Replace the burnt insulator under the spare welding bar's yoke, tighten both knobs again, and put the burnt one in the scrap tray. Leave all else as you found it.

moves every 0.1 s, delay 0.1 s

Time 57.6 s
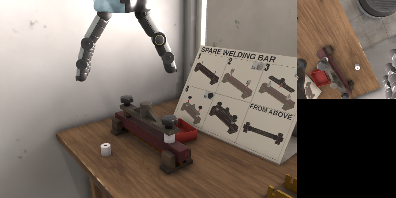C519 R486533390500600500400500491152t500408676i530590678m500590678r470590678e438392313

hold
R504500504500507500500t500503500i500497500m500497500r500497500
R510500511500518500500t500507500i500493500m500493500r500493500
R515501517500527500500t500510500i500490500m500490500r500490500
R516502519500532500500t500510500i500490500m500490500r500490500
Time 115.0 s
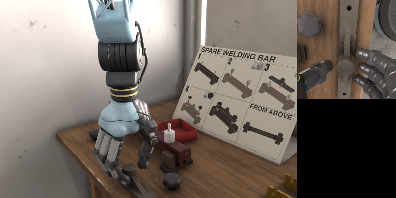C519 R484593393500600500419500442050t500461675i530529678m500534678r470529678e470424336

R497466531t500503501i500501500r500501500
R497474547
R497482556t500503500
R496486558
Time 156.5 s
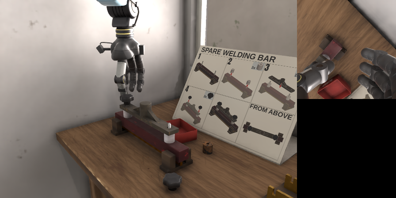C519 R479572480500600499525501597048t500466675i530536678m500537678r470536678e436459382

R509501474500485500500t500494501
R497502471500486500500t500491502
R482502473500486500500t500488502
R471502480500486500500t500488502
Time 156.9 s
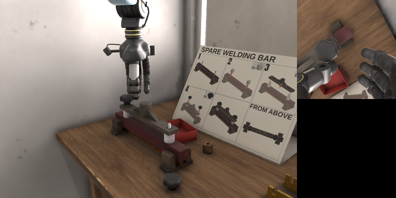C519 R486573469500600499501501600045t500469674i530536678m500537678r470536678e441449376

R461502492500486500500t500490502
R461500502500487500500
R468500513500487501500
R479500520500487500500t500503500
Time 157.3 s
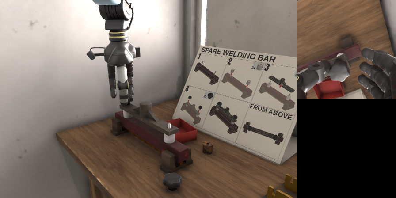C519 R473573466501600500482500598059t500455677i530536678m500537678r470536678e436443375

R493501524500486500500t500505499
R504500524500486500500t500506499
R517499518500486500500t500507499
R527499510500485500500
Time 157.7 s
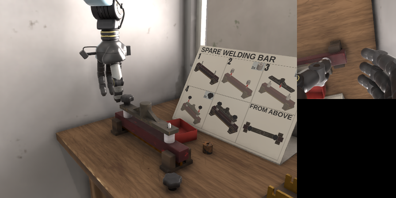C519 R468573477501600500461501592052t500461676i530536678m500537678r470536678e436452380

R529501496500485500500
R525501486500486500500t500496501
R513502475501486501500t500493501
R501503468500486501500t500490502
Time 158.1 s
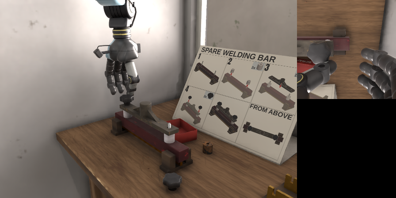C519 R478573476501600499442501582045t500469674i530536678m500537678r470536678e443452377

R487502465500486500500t500489502
R472502467500487501500t500491501
R466499481500487500500t500497500
R467499494499486500500t500501500
